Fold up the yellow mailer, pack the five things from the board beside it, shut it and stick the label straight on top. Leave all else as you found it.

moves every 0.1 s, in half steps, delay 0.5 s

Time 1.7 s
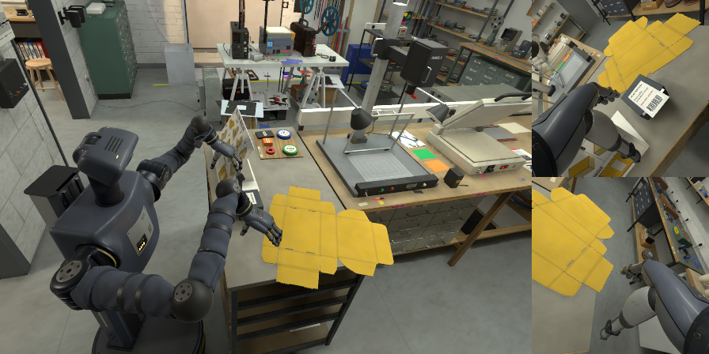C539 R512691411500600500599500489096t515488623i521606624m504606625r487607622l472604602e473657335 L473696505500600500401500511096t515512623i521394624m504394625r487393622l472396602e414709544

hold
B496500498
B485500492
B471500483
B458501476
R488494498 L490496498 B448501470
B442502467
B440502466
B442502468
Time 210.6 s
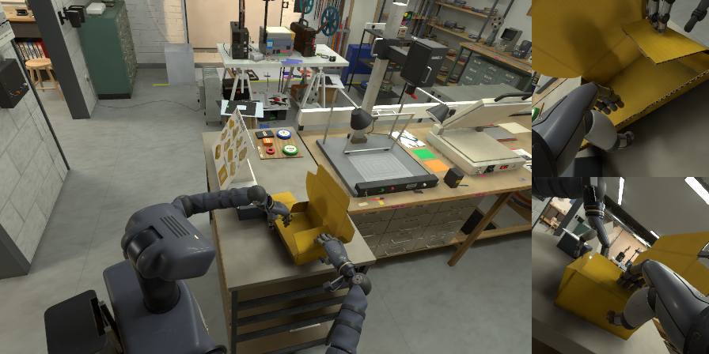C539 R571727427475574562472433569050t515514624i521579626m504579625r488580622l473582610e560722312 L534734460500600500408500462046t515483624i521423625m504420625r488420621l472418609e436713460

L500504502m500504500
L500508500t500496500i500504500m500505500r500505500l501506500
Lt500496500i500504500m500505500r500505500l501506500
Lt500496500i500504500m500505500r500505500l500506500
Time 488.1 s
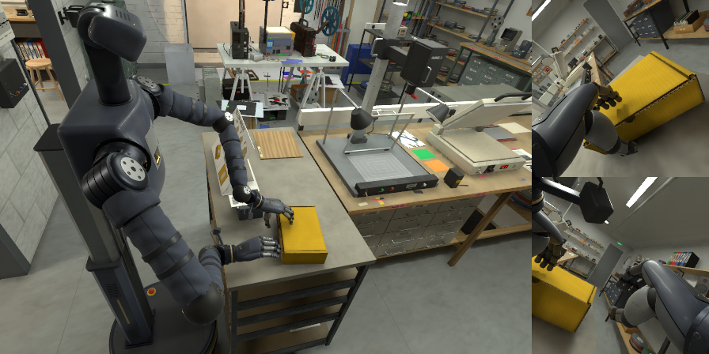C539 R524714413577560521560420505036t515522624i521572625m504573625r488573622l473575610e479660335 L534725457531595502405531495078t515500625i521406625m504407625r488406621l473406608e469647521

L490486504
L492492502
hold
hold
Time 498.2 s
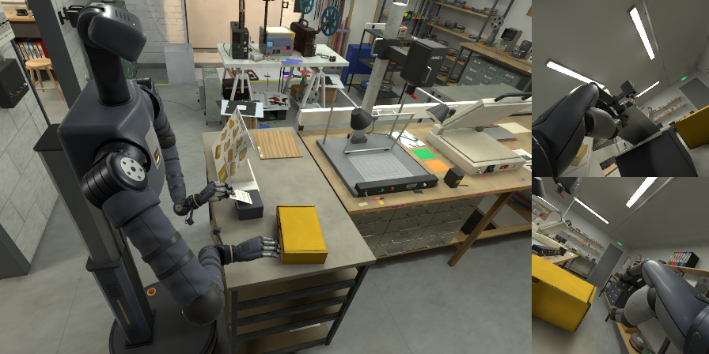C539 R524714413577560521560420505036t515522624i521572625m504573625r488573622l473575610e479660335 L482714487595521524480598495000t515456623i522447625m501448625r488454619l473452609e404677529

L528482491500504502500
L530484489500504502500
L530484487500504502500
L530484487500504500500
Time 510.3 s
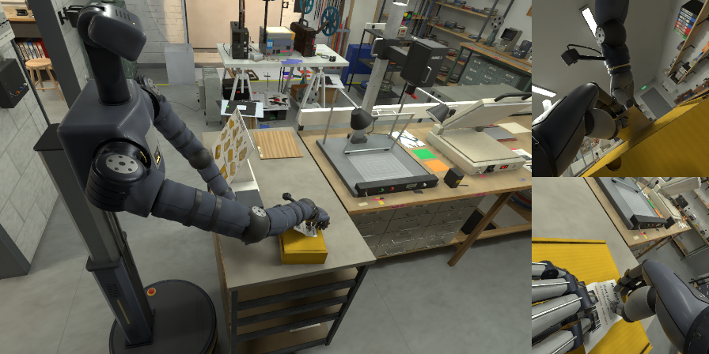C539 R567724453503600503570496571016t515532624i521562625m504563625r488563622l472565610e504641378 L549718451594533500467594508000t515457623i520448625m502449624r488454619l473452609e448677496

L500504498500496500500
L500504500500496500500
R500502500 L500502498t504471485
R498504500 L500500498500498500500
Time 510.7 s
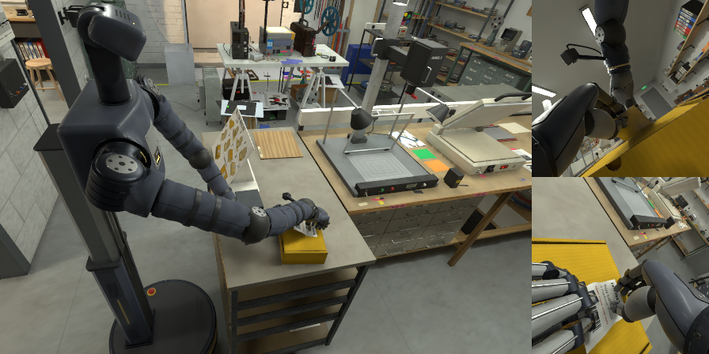C539 R567723453503600503570496571016t515532624i521562625m504563625r488563622l472565610e504641378 L549718451594533501467594508000t515457623i520448625m502449624r488454619l473452609e448677495

R498506500
R498504500
R498504500
R498504500
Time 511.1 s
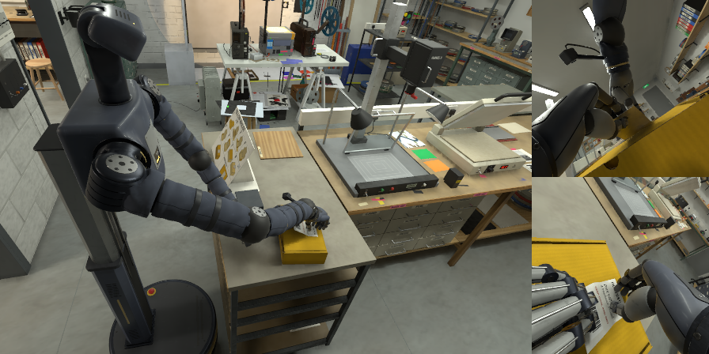C539 R567724453503600503570496571016t515532624i521562625m504563625r488563622l472565610e504641378 L549719451594533503467594507000t515457623i520448625m502449624r488454619l473452609e448678494

R500506500
hold
L500500500
R500508500
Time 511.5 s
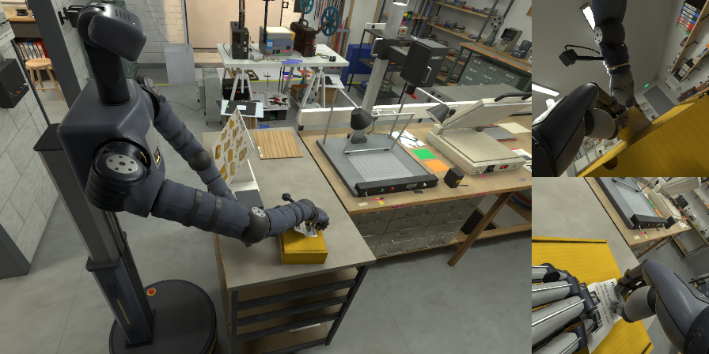C539 R566724453503600503570496571016t515532624i521562625m504563625r488563622l472565610e504642378 L549719451594533503467594507000t514457623i520448625m502449624r488454619l473452609e448678493

hold
R498508498
hold
Lt503472485m504512492
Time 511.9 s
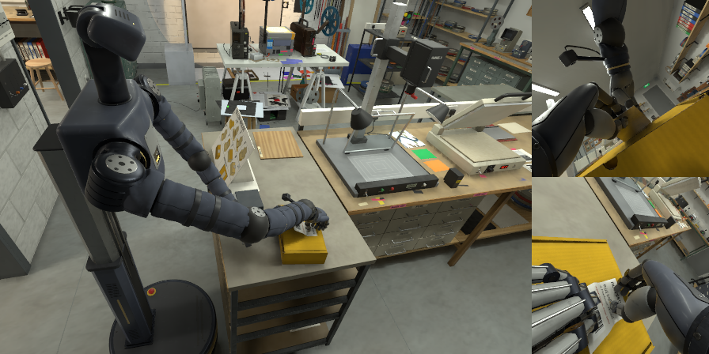C539 R567724453503600503570496571016t515531624i521562625m504563625r488563622l472565610e504642379 L549719451594533503467594507000t514457623i520448625m502449624r488454619l473452609e448678493

Lt502478490i499517492m503510494
Lt501492498i500506498m501503499
Rt499499501 Lt500501500i499499500m500499500r500499500l500499500
Lt499502500i498498500m500497500r500497500l500498500
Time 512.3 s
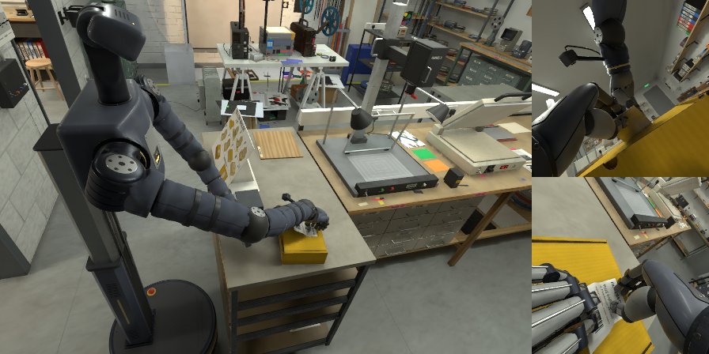C539 R566724453503600503570496571016t515532624i521562625m504563625r488563622l472565610e504642379 L549719451594533503467594507000t514457623i520448625m502449624r488454619l473452609e448678493

Lt500503500i499497500m499496500r500496500l500496500
Lt500503500i499497500m499496500r500496500l500496500
hold
hold
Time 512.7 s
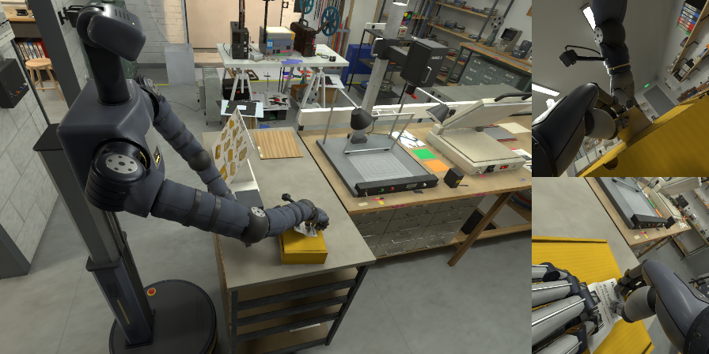C539 R566724453503600503570496571016t515532624i521562625m504563625r488563622l472565610e504642379 L549719451594533503467594507000t515459624i521447625m501448624r488454619l473451609e448678493

Lt500504500i500497500m500496500r500495501l499496500
L500500500t500508500i501495500m500494501r500491502l499491500
Rt500498500 L498500500i501496500m502496501r499491502l499491501
L496500500t500509500i501495500m501496500r499491501l499491501
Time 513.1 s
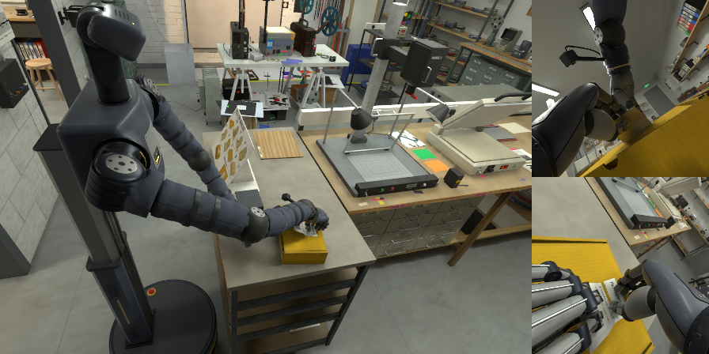C539 R566724453503600503570496571016t515532625i521562625m504563625r488563622l472565610e504642379 L549719451594533503467594507003t514462624i520444625m501444624r488450619l473447608e448678493

L494498502t500508500m502497500r500493501l500494500
Rt499498500 L488498502m502498500
L482498500
L474498499t500498500
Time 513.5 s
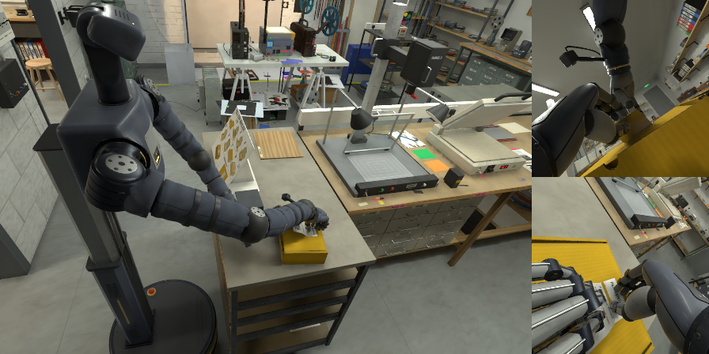C539 R566725453503600503570496571016t515532625i521562625m504563625r488563622l472565610e504642379 L548719451594533503467594507014t515468624i520440625m501438625r488442621l472439609e448678493

L470496497t500497500
L468498497t500495500
Rt498500500 L468500501t499495500
L464500499
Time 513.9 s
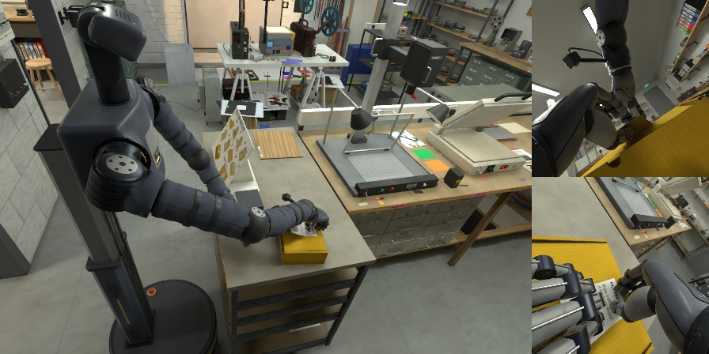C539 R566725453503600503570496571018t516530624i521562625m504563625r488563622l472565610e504642379 L546719451594533503467594507026t515478624i521436625m504436625r488435621l472433609e446678496

L460500499t499500500i500498500m500498500r500498500l500498500
Rt498501500 L458496501t500501500
L454496503t500503500i500496500m500496500r500496500l500496500
L452494503
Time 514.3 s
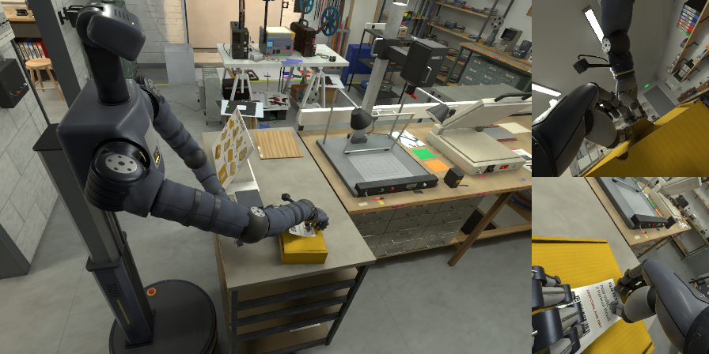C539 R566725453503600503570496571017t516530624i521562625m504563625r488563622l472565610e504642379 L538718451594533504467594507021t515472624i521436625m504436625r488435622l472433609e442680500

L450494501t500504500i500496500m500496500r500496500l500496500
Rt497501500 L454496503
L458498505t500504500i500496500m500497500r500497500l500497500
L468498503
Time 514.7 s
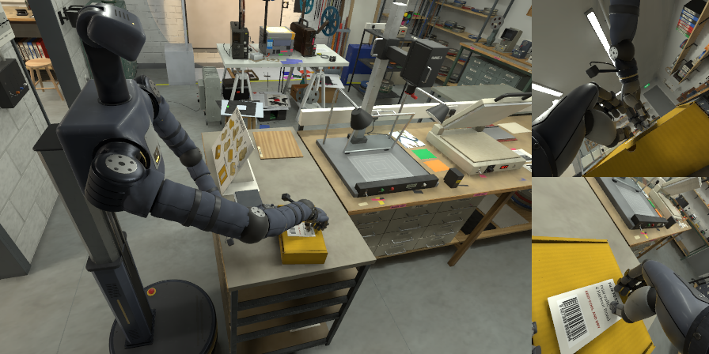C539 R566725453503600503570496571017t515530624i521562625m504563625r488563622l472565610e504642379 L528717451594533503466594507025t515473624i521433625m504433625r488432622l472430609e436682505

L476498503m500498500
Rt498501500 L484496502e496500512
L490500502
L498500500
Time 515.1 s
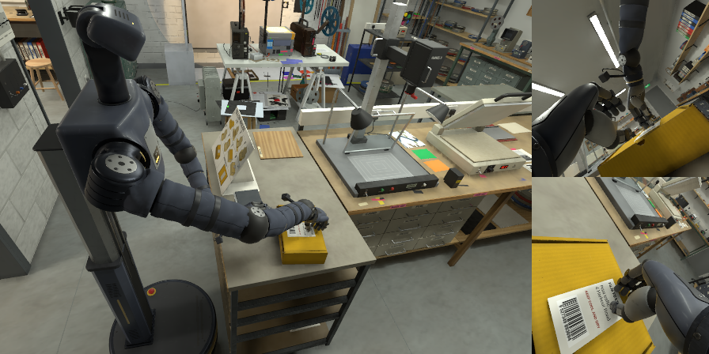C539 R566725453503600503570496571017t515531625i521562625m504563625r488563622l472565610e504642379 L518716451594533503466594507033t514477624i521429625m504429625r488428622l472426609e429682510

L500500500
Rt498502499
hold
hold
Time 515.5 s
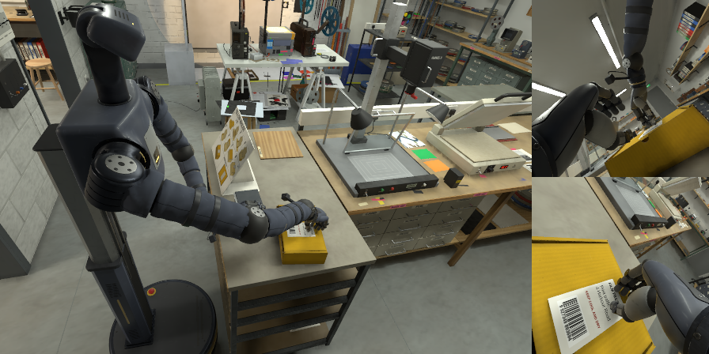C539 R566725453503600503570496571017t515531625i521562625m504563625r488563622l472565610e504642378 L515716452594533503467594507035t514478624i521428625m504427625r488428622l472426609e427682512

hold
Rt498501500 L502502500
L504502500
hold
hold
L502502500
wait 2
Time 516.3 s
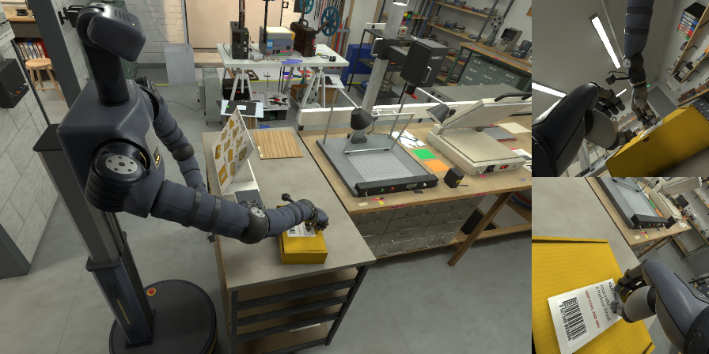C539 R566725453503600503570496571016t515532624i521562625m504563625r488563622l472565610e504642378 L515716452594533503467594507035t514478624i521428625m504427625r488428622l472426609e427682512

R500506498
R498506498t499500500
R496506498
R496506498
R494506498e502494500
R494506498t501498501
R492506498
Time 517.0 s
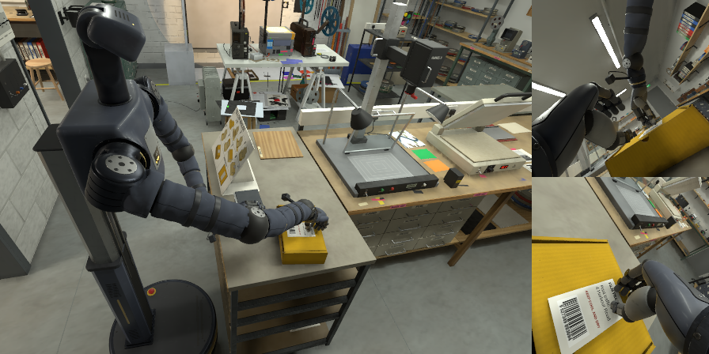C539 R566725453503600503570496571015t514532624i521562625m504563625r488563622l472565610e504642378 L515716452594533503467594507035t514478624i521428625m504427625r488428622l472426609e427682512

R490506500500500502500t502496501
R490506498t503495501
Rt503494501
R494506498
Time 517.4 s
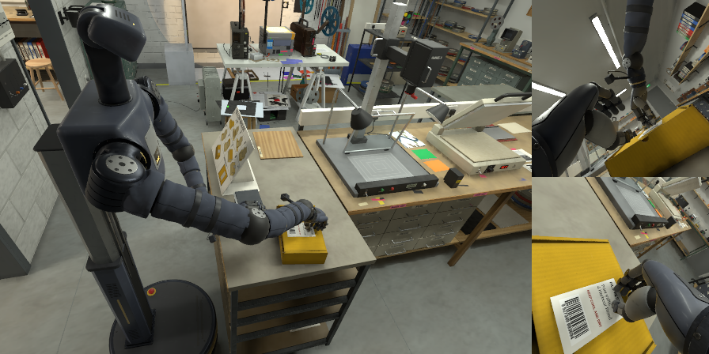C539 R565725453503600503570496571013t513534624i521562625m504563625r488563622l472565610e504641378 L515716452594533503467594507035t514478624i521428625m504427625r488428622l472426609e427682512

Rt502495501
Rt502495502
hold
hold
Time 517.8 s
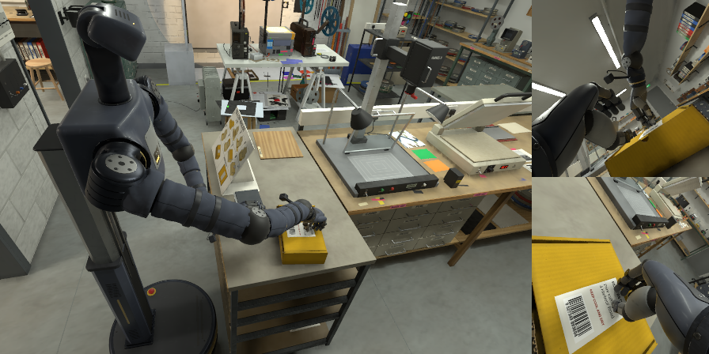C539 R564725453503600503570496571014t514533624i521562625m504563625r488563622l472565610e504641377 L515716452594533503467594507035t514478624i521428625m504427625r488428622l472426609e427682512

L500500500
R498508502t502492501i500502500m500502500r500501500l500502500
R500508506
R500508510498500500500t502488500i500505500m500504500r500505500l500505500
R498506512t502489500r500504500
R492506512t503489500i500504500m500504500r500505500l500504500
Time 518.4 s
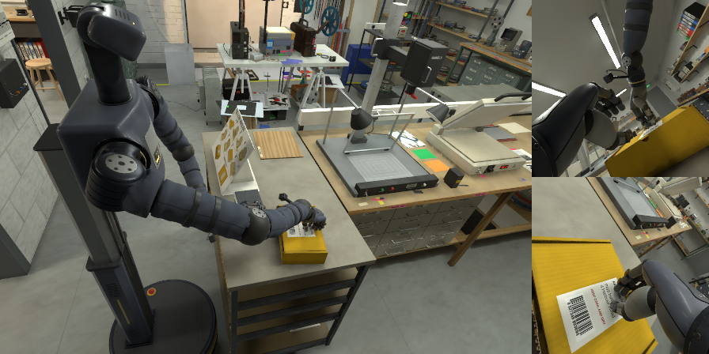C539 R563725453503600503570496571015t515532625i521562625m504563625r488563622l472565610e504641376 L515716452594533503467594507035t514478624i521428625m504427625r488428622l472426609e427682512

R486506510500500502500m500503500
R480506506
R474506503
R470504501t500505500i500498500m500499500
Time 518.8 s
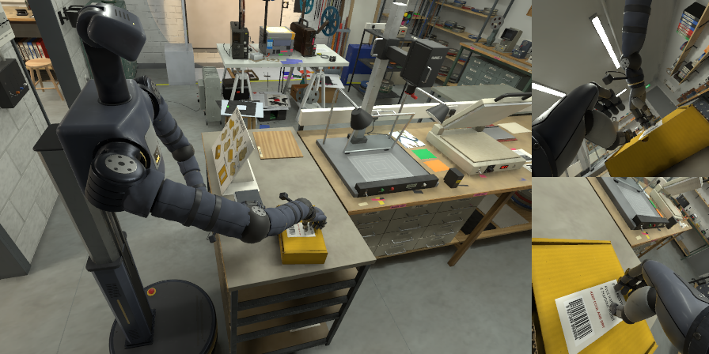C539 R564725455503600502570497571027t515524624i521567625m504566625r488567622l472569610e504641379 L515716452594533503467594507035t514478624i521428625m504427625r488428622l472426609e427682512

R468504499t500514498i500495499m500497499
R468504497t500522495i500491497m500495498
R468504499t501520495i500492498
R470502499t500507499i500498500m500499500
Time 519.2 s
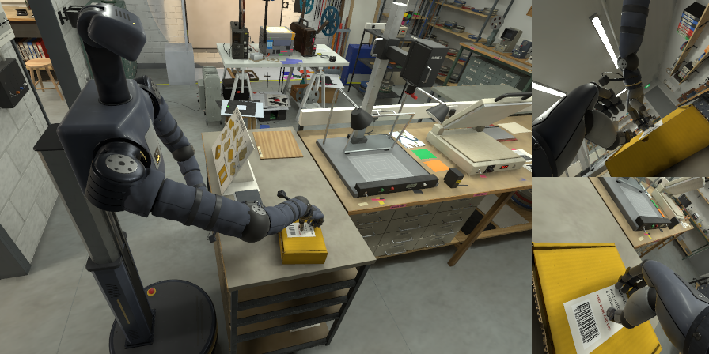C539 R560725456502600502570497571036t516518624i521569625m504569625r488570622l472571610e504641378 L515716452594533503467594507035t514478624i521428625m504427625r488428622l472426609e427682512

R470500497t499486504i500509502m500505502e500502482
R470500495
R470502497i500507501
R470504497m500502501
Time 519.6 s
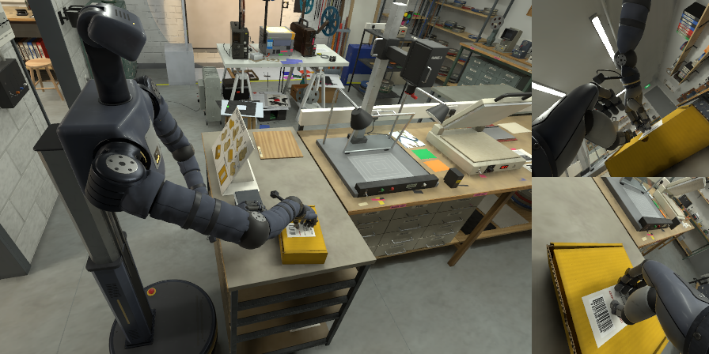C539 R554725456502600502570498571009t516539620i521560623m504565624r488570622l472571610e504642373 L515716452594533503467594507035t514478624i521428625m504427625r488428622l472426609e427682512

R474504493
R478504491
R486504486t500499500
R494504480m501500500
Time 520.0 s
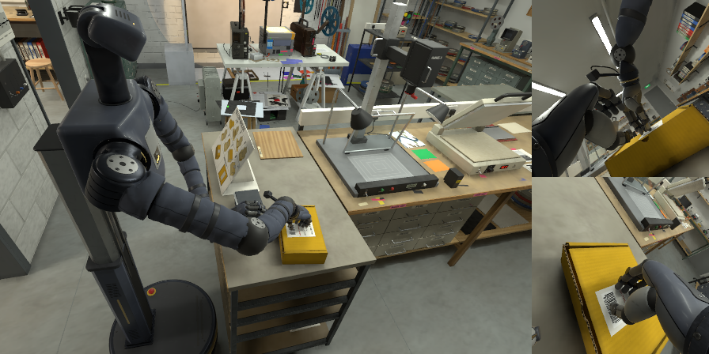C539 R547725455502600502570497571029t515525624i521569625m504569625r488570622l472571610e503643369 L515716452594533503467594507035t514478624i521428625m504427625r488428622l472426609e427682512

R499504476m501499500
R505504476
R511504478m500499500
R518504482
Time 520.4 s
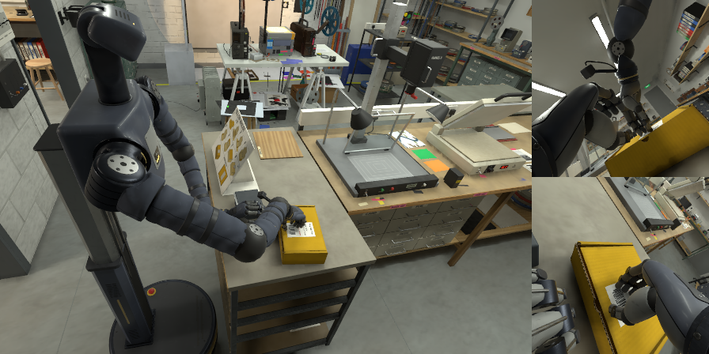C539 R543725454502600502570497571030t515525624i521569625m504571626r488570622l472571610e502644365 L515716452594533503467594507035t514478624i521428625m504427625r488428622l472426609e427682512

R524504487m499500500e508486506
R528504493
R534504497
R536502499t497503499
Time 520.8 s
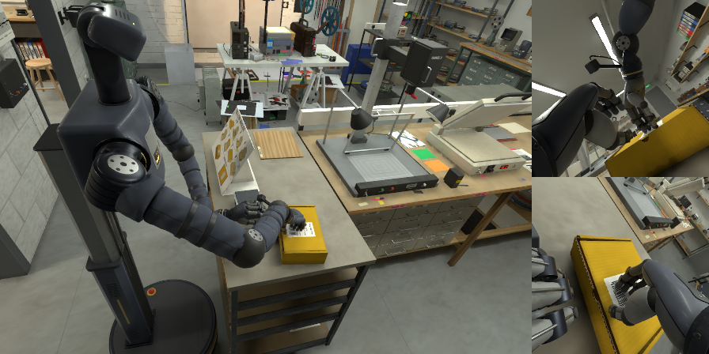C539 R544725449502600502570497571030t515524624i521570625m505569625r488570622l472571610e502644362 L515716452594533503467594507035t514478624i521428625m504427625r488428622l472426609e427682512

R538502499t496504499
R536502501t497505499
R534500501t497506499
R532500503m500501501
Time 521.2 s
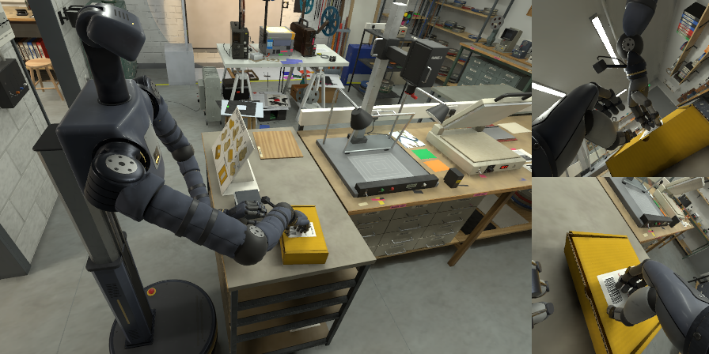C539 R548725448502600502570497571033t517521625i521569625m504569625r488570622l472571610e503641363 L515716452594533503467594507035t514478624i521428625m504427625r488428622l472426609e427682512

R534500501
R532500501t501500500
R532500501t502498500
R530500501
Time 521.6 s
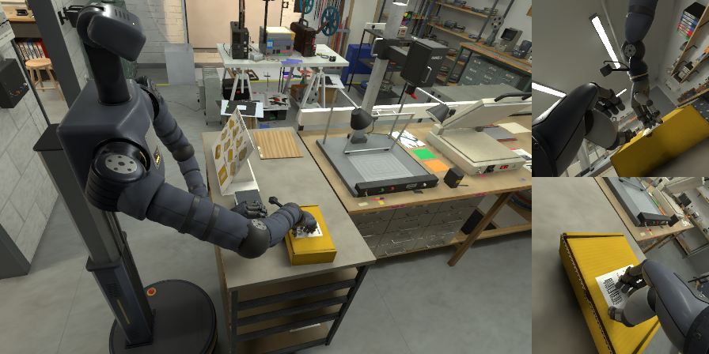C539 R556725448502600502570498571030t514524624i521569625m504569625r488570622l472571610e504640367 L515716452594533503467594507035t514478624i521428625m504427625r488428622l472426609e427682512

R530500501m500503500
R530502503
R528502503
R522500501t500500501m500501501
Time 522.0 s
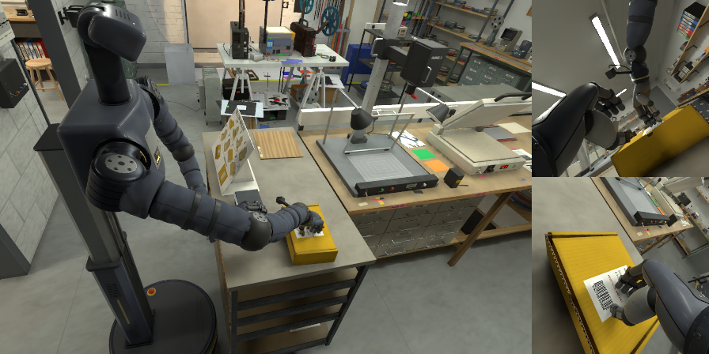C539 R563725449502600502570498571029t515525624i521570625m504568625r488570622l472571610e505639372 L515716452594533503467594507035t514478624i521428625m504427625r488428622l472426609e427682512

R518502500
R512502500
Rt499501500
hold
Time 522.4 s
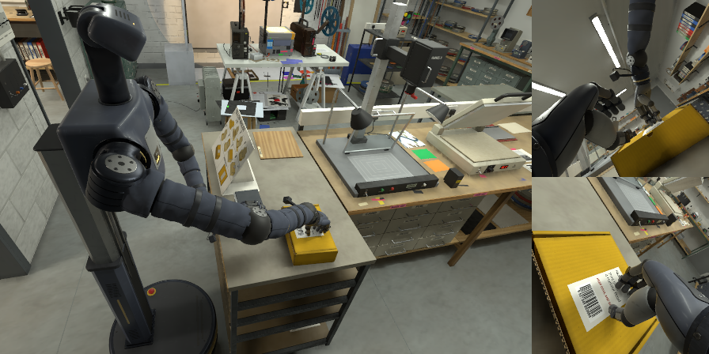C539 R568725449502600502570498571031t515524624i521569625m504570625r488570622l472571610e504640378 L515716452594533503467594507035t514478624i521428625m504427625r488428622l472426609e427682512

Rt498502499
hold
R500498498t498502499m499500500 L500500500t501501500i500499500m500499500r500499500l500498500
R500488498t499501500 L496498500
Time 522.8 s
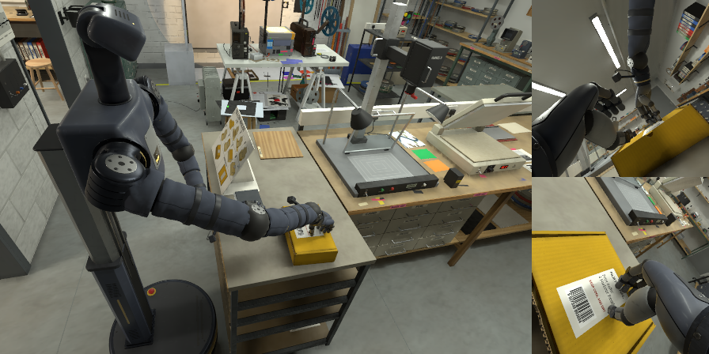C539 R571725449502600502570498571032t516523625i521569625m504570626r488570622l472571610e504641380 L515716452594533503467594507035t514478624i521428625m504427625r488428622l472426609e427682512

R498478494t500499500i500501500m500501500r500501500l500501500e514474480 L492496500t500503500i500498500m500498500r500497500l500497500
R494470490500502500500m501500500 L490494500
R486464484500504498500t501495500i500504500m501504500r500504500l500505500 L486492500t500504500i500497500m500497500r500496500l500497500
R477462475502504498500 L484490500
R473466469t501493500i500506500m500506499r500506500l500506500 L482490498t500504500i500496500m500496500r500496500l500496500
R471468467502504500500m500504500 L484490498
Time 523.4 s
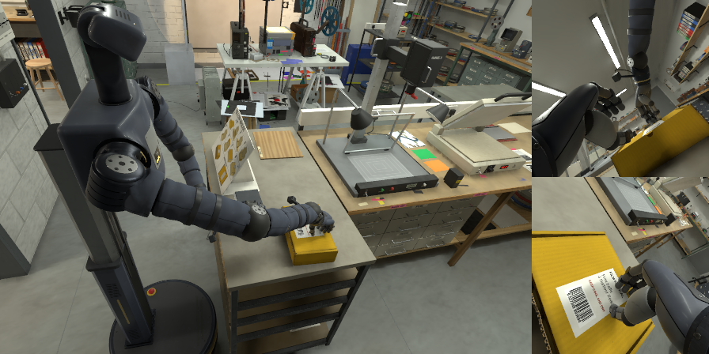C539 R571723449502600502570497571030t514525624i521570625m503570625r488570622l472571610e505639378 L515716452594533503467594507037t515479624i521427625m504427625r488427622l472424609e427682513

R471468469502504498500t500493500i500506500m500506500r500506500l500506500 L484490498t500504500i500496500m500496500r500496500l500496500
R471468469502504498500 L484490500
R469470467502506498500t500494500i500505500m500505500r500505500l500505499 L484490500t500504500i500496500m500496500r500496500l500496500
R467474463502506500500r500504500 L484490500
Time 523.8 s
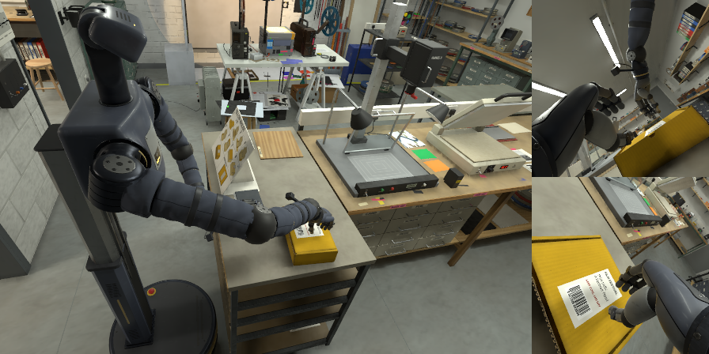C539 R567716444503600502572496570038t515521624i521573625m504574625r488574622l472576610e508631367 L512714452594533503466594507044t515483624i521424625m504423625r488423622l472421609e425682515

R465480463502506500500t500496500i500505500m500504500r500505500l500503500 L484490500t500504500i500496500m500496500r500496500l501499501
R463482461502508500500i500503500m500503500r500503500l501501501 L484490500l501499501
R461484461500508500500t500496500i500504500m500504500r500504500l501502500 L486490500t500504500i500496500m500496500r500496500l500499500
R463484461500506498500m500503500 L486490500l500497499
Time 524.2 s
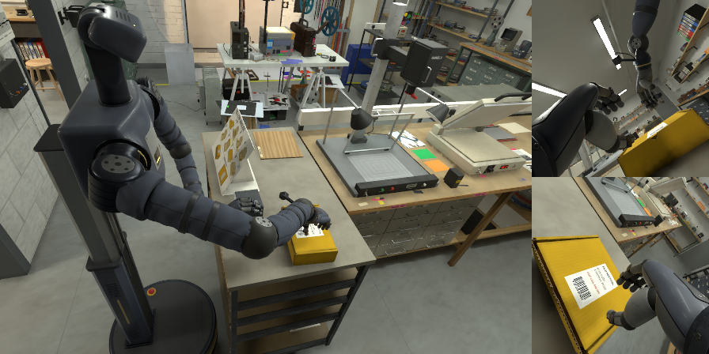C539 R561709438505600504574494567052t515513624i521580625m504580625r488580622l472583610e506628353 L508712452594533503467594507052t515487624i521419625m504419625r488418622l472416609e422682516

R465484463500506498500t500496500i500504500m500504500r500504500l499505499e479492454 L484490500t500504500i500496500m500496500r500496500l500496499
R465484463500508500500m500503500 L484490500l499494498
R465484463502508500500t500496500i500504500m500504500r500504500l499505499 L484490498t501504500i500496500m500496500r500496500l499493498
R465484463502508500500m500503500 L484490498
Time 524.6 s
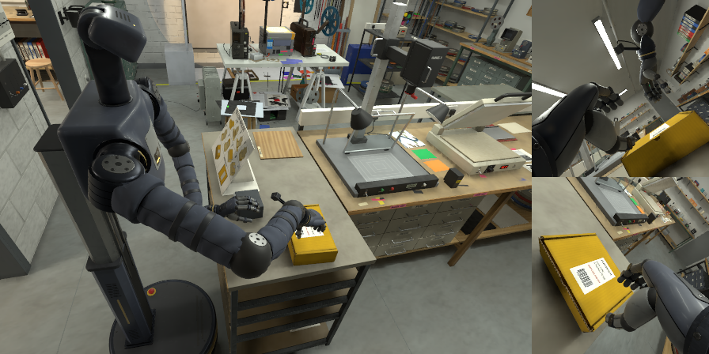C539 R554704429506600505578492563061t515509624i521585625m504585625r488585622l473586610e502628341 L505709452594533503466594507061t515491624i521415625m504415625r488414622l473413610e420682518

R467486463500508500500t500496500i500504500m500504500r500504500l500503499 L486490498t500504500i500497500m500497500r500497500l499495498
R467488467500506500500 L488492498i500498500
R473490473500506500500t500497500i500502500m500503500r500502500l500503499 L488494500t500503500i500498500m500497500r500498500l500497499
R479492478500504500500i500501500 L490494500i500498500
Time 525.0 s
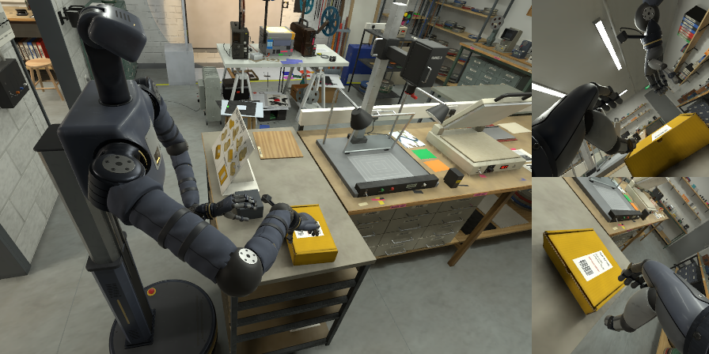C539 R546701421508600505581491558069t515505624i521589625m504589625r487590622l472592608e497627331 L501707452594533503467594507069t515495624i521411625m504411625r488410622l473411609e418681520

R488494486500502500500m500501500 L494496500
R496498492
hold
hold
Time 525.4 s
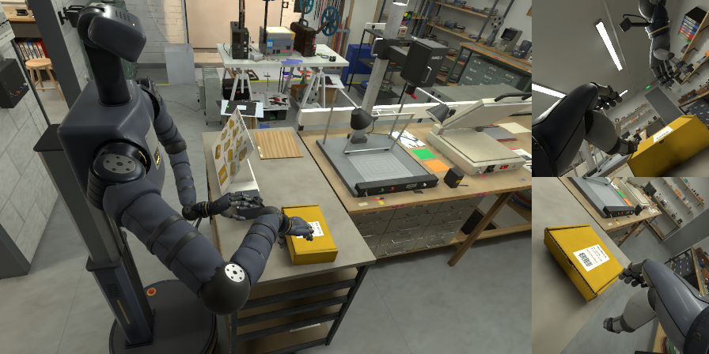C539 R539698413509599505584490554078t515501624i521593625m504593625r487594622l472594607e491626323 L498705451594533503467594507077t515499624i521407625m504407625r488406622l473408608e417681521

hold
hold
L498500500
hold
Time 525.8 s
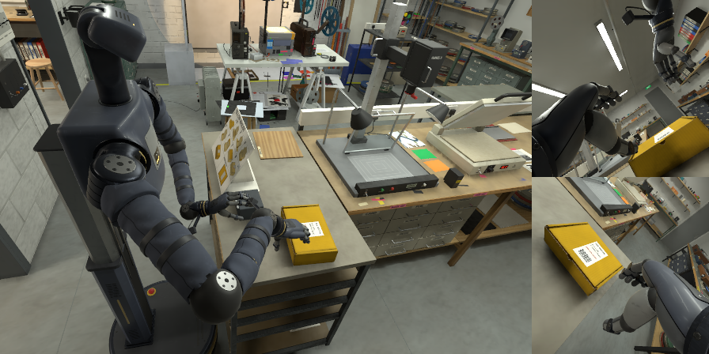C539 R537697410509599505585490552080t515499624i521594625m504594625r487594622l472596607e490626321 L497705451594533503467594507080t515501624i521406625m504405625r488405622l473405607e416681521

L498500500
hold
hold
hold
hold
